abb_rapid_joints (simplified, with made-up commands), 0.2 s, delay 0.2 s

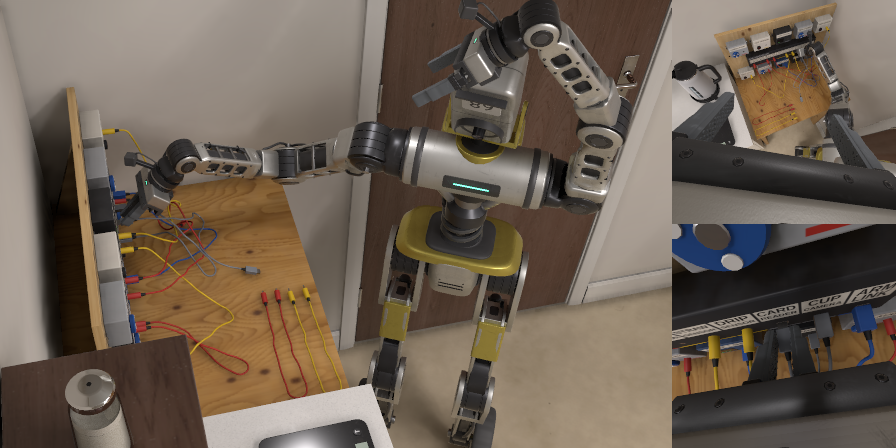R joints -28 41 71 99 36 -79 15, 198 -742 160, 33 -58 -74, -87 -49 0, 16. L joints 155 0 -85 36 -22 93 -25, 273 -103 735, 4 -75 -67, -99 6 -12, 110. Torso joints 472. Base. Camera 1516 1 1646, -69 -14 -71, -24 97 5
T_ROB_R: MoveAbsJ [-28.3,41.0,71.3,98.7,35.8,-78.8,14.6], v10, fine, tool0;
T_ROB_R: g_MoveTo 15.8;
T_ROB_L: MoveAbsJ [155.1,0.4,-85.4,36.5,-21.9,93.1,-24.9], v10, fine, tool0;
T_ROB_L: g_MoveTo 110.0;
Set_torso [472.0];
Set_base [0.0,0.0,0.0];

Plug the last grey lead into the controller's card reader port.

T_ROB_R: MoveAbsJ [-27.9,41.7,70.8,97.3,35.7,-78.1,14.3], v30, fine, tool0;
T_ROB_R: g_MoveTo 0.0;
T_ROB_L: MoveAbsJ [155.1,0.1,-85.4,35.9,-21.9,93.2,-25.0], v20, fine, tool0;
